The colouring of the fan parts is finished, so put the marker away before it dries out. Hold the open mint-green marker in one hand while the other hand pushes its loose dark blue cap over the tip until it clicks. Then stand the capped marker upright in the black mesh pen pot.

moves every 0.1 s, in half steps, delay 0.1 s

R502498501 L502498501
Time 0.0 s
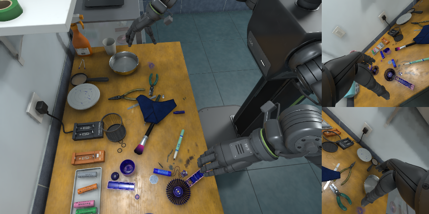C557 R482617404500600500401500489081t513490603i518589604m503589605r489590602l476588586e532580478 L538613288500600500599500511080t513510603i518411604m503410605r489410602l476412586e626599266

hold
Li501500500r500509501l500502501
Lm501500500r500536496l502520506
Li502500500m502500500r502553473l505545497
Lr502543457l506551473
Lr502519463l503531461
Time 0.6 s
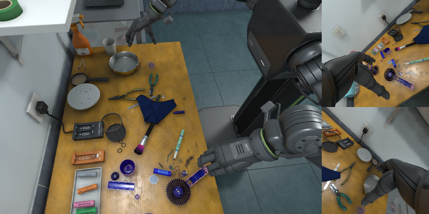C557 R482617404500600500401500489081t513490603i518589604m503589605r489590602l476588586e532580478 L538613288500600501599500511080t513510603i519411604m504410605r489448596l478436591e626599266

Ll502509469
Ll500500489
Lr500499496l501500496
Rm500499500 Lr500500498
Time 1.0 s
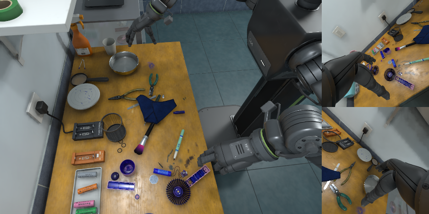C557 R482617404500600500401500489081t513490603i518589604m503589605r489590602l476588586e532580478 L538613288500600501599500511080t513511603i520411604m505410605r491467558l482468552e626599266

Ri498500500m500484499r500491501l500498501 Lr500500498
Ri496500500m500463488r500464495l502480506 Lr500500499
Ri496500500m501454468r502447472l505455497
Ri497500500m502466464r502458456l506449473
Rm501485474r502482464l503469461
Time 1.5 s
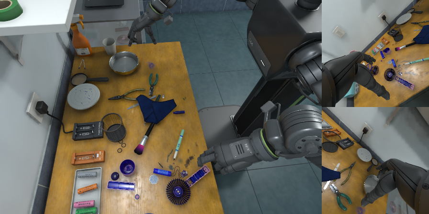C557 R482617404500600500401500489068t513490603i514589604m504551591r489551595l478564591e532580478 L538613288500600501599500511080t513511603i520411604m505410605r492467556l482468550e626599266

Rm501496489l502491469
Rm500499495l500500489
Rm500500496r500500496l501501496 Li500501500
R507504496500490500500t500506501i500495501e503494503 L498504509500502500500t500494501i500509501m500506500
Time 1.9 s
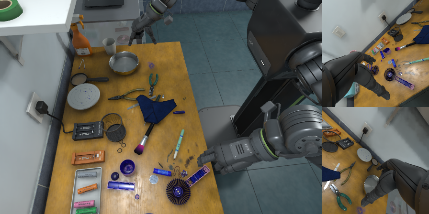C557 R482617404500600500401500489060t513489603i513589604m505536565r491533559l482532552e532580478 L538613288500600501599500511080t513511603i520411604m505410605r492467556l482468550e626599266

R515514486500474500500t500509500i500490498e506486507 L494514518500508500500t500489501i500514501m500512500
R528526472500462500500t500511495i500488493l500500499e508476506 L489526532500512500500t500488501i500513500m500512500
R537536460498456500500t500513488i500487487e502488500 L486538541500512500500t500488500i500512500m500512500
R547544449498456500500t500511487i500489489 L483546548500512500500t500488500i500512500m500512500
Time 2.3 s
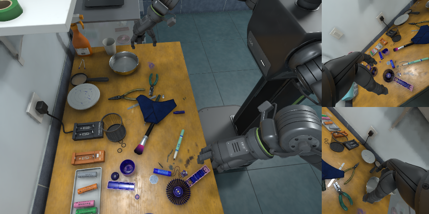C557 R484620401500600501403500476045t513499603i513577602m505536562r491533556l482533550e533577479 L537616290500600501600500507065t513500605i520425605m505421605r492467556l482468550e625598266

R550550444498454500500t501511491i501490494 L480552552500512500500t500488500i500511500m500512500
R551554442500454500500t500507498i500501500 L479556557500514502500t500489500i500505500m500511500e473492499
R553556441500454500500t500507498i501493498m500500499r500501499l500500499e484542479 L479558557500514502500t500496500i500503500m500505500e468490498
R553556441500456500500t500502500i500497500m501500500r500501500l500500501 L481558554500512502500t500497500m500503500
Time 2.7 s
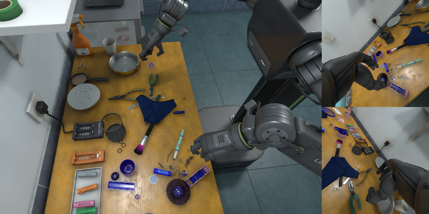C557 R493628391500600500414500450026t514513591i513566592m505536562r492533556l482533550e531580477 L533625299501600500600499500037t513486605i520437605m505436605r492467556l482468550e621596265

R553556441498456499500t500503499i500496499l500500501 L481558554500512502500t500498500i500502500m500502500
R551558442498454499500t500501500m500500501 L480558552500512500500t501489498i500506499m500506498r500499498l500499498
R549558442498454500500t500506499i501492498m500500499r500500499l500500499 L480560552500514500500t500497500i500502500m500502500r500499499l500499500
R550560444498454500500t500499500i500499500m499500500r500499500 L480562550500514500500t500501500i500499500m500499500e437454505
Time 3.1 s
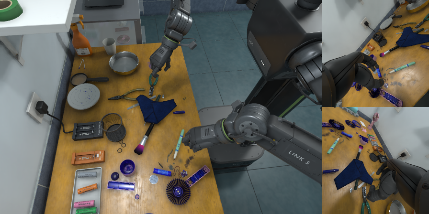C557 R502639380500600501431500428020t513517590i514562591m506536562r492534556l482533551e528587472 L528636308500600500600500492028t513481604i520440605m505440605r492467555l482467550e614592264

R550562444498456500500t501503499i501496499r500500499 L482562550500512502500m500497501r500500501l500500501e432450509
R548564447500456500500t500498500i499503501r500500501l501500500 L483564546500512502500i500498500e423444515
R547566449500456500500 L484566543500512502500e419446521
R544568452500454498500t500498501 L484566541500512502500e410452529
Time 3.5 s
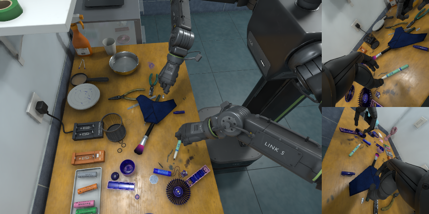C557 R511650370499600500454500411015t514519590i514558590m505536562r492534555l482533550e526593465 L524648317500600500599499484030t513482604i520439605m505439605r492466556l482467550e602583266

R539570457498454499500 L487566538500512502500e415466530
R532566463498456500500i500501500 L489562532500514500500e426482527
R524560473498456500500 L494554524500514500500e438496526
R516548483498456500500r500500499 L498544515500514500500e455498520
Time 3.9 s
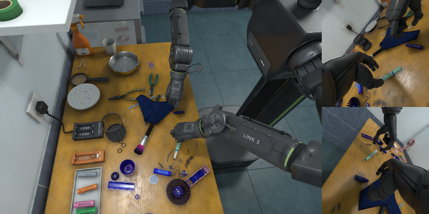C557 R518663362500600500482500402019t514517591i514561591m505536562r492534556l482533550e525600457 L521660324500600500597500476030t513482604i520439605m505439605r492466556l482467550e587577270

R511536493498456500500 L500532508500512502500e467498517
R505522497498464500500 L501518504500510502500e480498511
L500508502e491500504
L500502502500502500500
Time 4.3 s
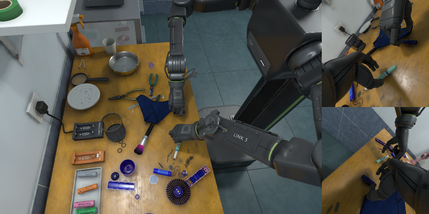C557 R521671359500600500508500400019t514517591i514561591m505536562r492534555l482533550e525604453 L521667325500600500595500468030t513482604i520439605m505439605r492466556l482467550e581576273

hold
hold
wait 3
R503498505 L503496503
hold
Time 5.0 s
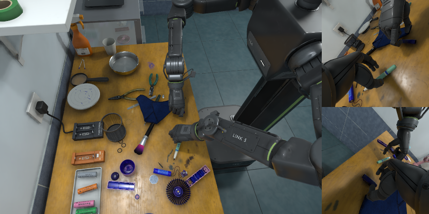C557 R521671359500600500511500401019t514517591i514561591m505536562r492534555l482533550e525605452 L521668325500600500595500467030t513482604i520439605m505439605r492466556l482467550e580576273

hold
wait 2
R502500500 L502500500
R502502500500498502500 L502502500500498500500
R502506500 L502506500e491498504
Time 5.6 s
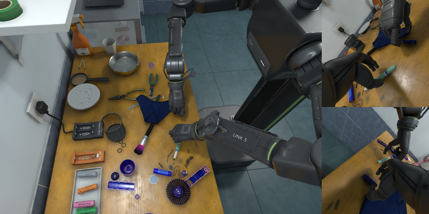C557 R521671359500600500511500401019t514517591i514561591m505536562r492534555l482533550e525604453 L521667326500600500595500467030t513482604i520439605m505439605r492466556l482467550e580576273

R502510500 L502510500e487500507
R502512500 L502512500e489502505
R502512501 L502514501e489508505
R502512501 L502512501e492508502
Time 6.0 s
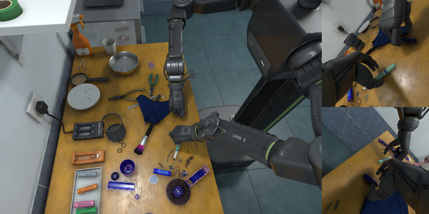C557 R521673359500600500512500401019t514517591i514561591m505536562r492534555l482533550e525605452 L521669325500600500595500468030t513482604i520439605m505439605r492466556l482467550e579576274

R502512501 L500512502e489506505
R502512501 L500510502e489502505
R503510503 L502508501e487500507
R501508504 L502508501e491500504
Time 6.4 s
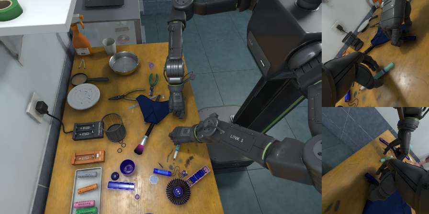C557 R521675359500600500512500401019t514517591i514561591m505536562r492534555l482533550e525607451 L521672325500600500595500468030t513482604i520439605m505439605r492466556l482467550e578577274

R500506502 L502506501e493502504
R502506501 L500506502e491502504
R502504501 L500504502e489500507
R502506501 L500504502e489498507
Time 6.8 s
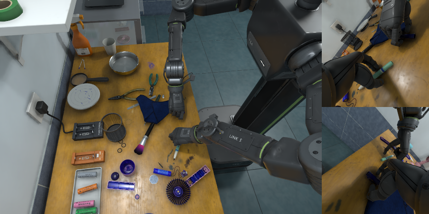C557 R521677359500600500512500401019t514517591i514561591m505536562r492534555l482533550e525608451 L521673325500600500595500468030t513482604i520439605m505439605r492466556l482467550e577578275

R500506502 L502504501e489498507
R502498501 L502498501e500502500
hold
Ri500500501
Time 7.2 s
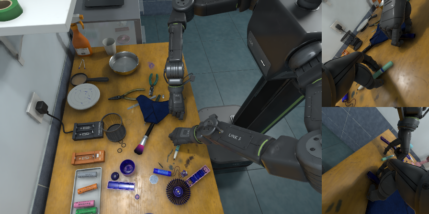C557 R521677359500600500512500401019t514517591i514561591m505536562r492534555l482533550e526608451 L521673325500600500595500468030t513482604i520439605m505439605r492466556l482467550e576577275

Lt500501500
hold
R500498502
Rt501505500i501495500 Lt500495500i500504500m500505500
Lt500495500
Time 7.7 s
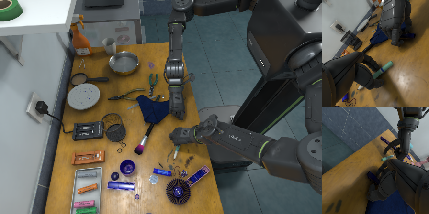C557 R521677359500600500512500401019t514517591i514561592m505536562r492534555l482533550e525608451 L521673325500600500595500468031t513483604i520439605m505439605r492466556l482467550e576578275

Ri500495500 Li500504500m500505500
Rt500502500i500495500 Lt500496500i500504500m500505500
Rt500502500i500495500 L502500501i500504500m500505500
Rt500502500i501495500 Lt500496500i500504500m500505500
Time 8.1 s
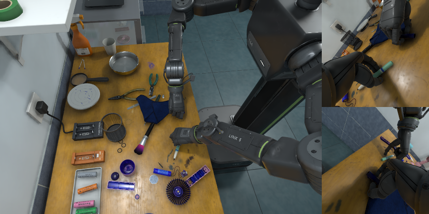C557 R521677359500600500512500401010t515523591i514554592m505536562r492534555l482533550e525608451 L521673325500600500595500468019t513477604i520445605m505446605r492466556l482467550e576578275

Rt500503500i501495500 Lt500496500i500504500m500505500
Rt500503500i501495500 Lt500496500i500504500m500505500
Rt500500499i500499499 Lt500495500i500505500m500505500
Rt500503498i500496497m500500499r500500499 Lt500499500i500505500m500501500
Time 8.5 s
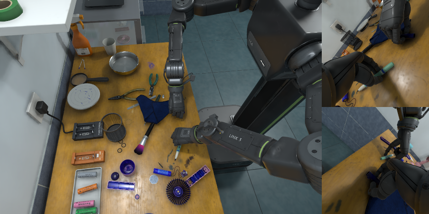C557 R521677359499600500512500401006t514524591i515551593m505536562r492534555l482533550e525608451 L521673325500600500595500468011t513475605i520450605m505451606r492466556l482467550e576578275

Rt501506497i501493496m501500497r500500497l500500498 Li500505500
Rt501508497i502492496 Lt500497499i500501500m500502499
Rt501507497i501494497m500500497l500500498 Lt500491498i499502499m500505498r500500499l500500499
Rt501509496i501493497m500500497r500500498l501500498 Lt501485496i499504498m500507497r500500497l500500498
